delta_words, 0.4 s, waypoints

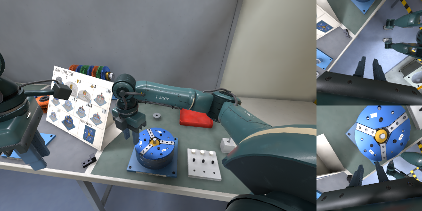R -98 399 369, -1 100 -1, 82 0 -58, 34. L -248 262 188, 0 100 0, 37 0 -93, 22. Base. Head -37 34. Camera 522, 0 57 82, 100 0 0

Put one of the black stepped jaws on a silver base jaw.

R left 158 down 47 near 18 tipaway 1 cw 12 L right 0 tipaway 0 B500500500
